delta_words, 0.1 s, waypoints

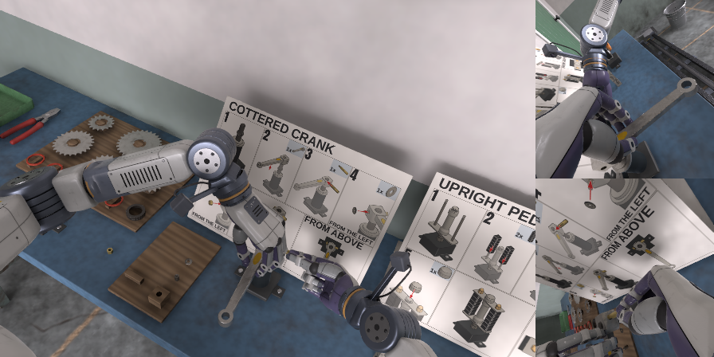R 118 648 461, -88 -1 47, 34 69 64, 0, tips 12 43 124, 17 50 125, 6 45 63, -10 43 56, -22 42 51. L 42 636 429, 2 100 -6, -85 5 52, 14, tips 16 -32 125, 22 -61 126, 5 -60 125, -12 -59 121, -27 -55 108. Base. Camera 775, 7 70 71, 99 -10 0

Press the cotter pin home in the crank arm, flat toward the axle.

R left 21 away 7 ccw 1t507529486i506472484m500500501r500500500l501499501 L left 3 up 1 away 1 tipnear 1 cw 1 close 14t496480493i498513495m500504498r500501500l500499500
